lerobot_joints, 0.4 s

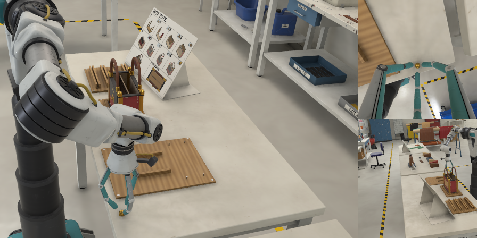R joints 69 101 -110 133 -118 58 6, 180 -377 25, 0 0 -100, -84 -54 0, 27, tips 0 -20 199, 17 10 200, -17 10 199. Torso joints 480. Base. Camera -138 -1256 909, 41 75 -53, 90 -43 8
{"j1.pos": 69.2, "j2.pos": 101.5, "j3.pos": -110.3, "j4.pos": 133.1, "j5.pos": -118.0, "j6.pos": 58.4, "j7.pos": 6.2, "grip.pos": 15, "thumb_x.pos": 0.0, "thumb_y.pos": -19.7, "thumb_z.pos": 199.2, "index_x.pos": 17.4, "index_y.pos": 10.2, "index_z.pos": 199.7, "middle_x.pos": -17.2, "middle_y.pos": 9.9, "middle_z.pos": 199.3, "t1.pos": 479.7, "forward.pos": 0.0, "left.pos": 0.0, "turn_left.pos": 0.0}

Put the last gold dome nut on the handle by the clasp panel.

{"j1.pos": 68.0, "j2.pos": 98.9, "j3.pos": -112.1, "j4.pos": 131.5, "j5.pos": -120.6, "j6.pos": 56.1, "j7.pos": 8.7, "grip.pos": 15, "thumb_x.pos": 0.0, "thumb_y.pos": -19.9, "thumb_z.pos": 199.2, "index_x.pos": 17.2, "index_y.pos": 9.9, "index_z.pos": 199.1, "middle_x.pos": -17.7, "middle_y.pos": 10.2, "middle_z.pos": 199.7, "t1.pos": 479.7, "forward.pos": -0.1, "left.pos": -0.1, "turn_left.pos": 0.0}
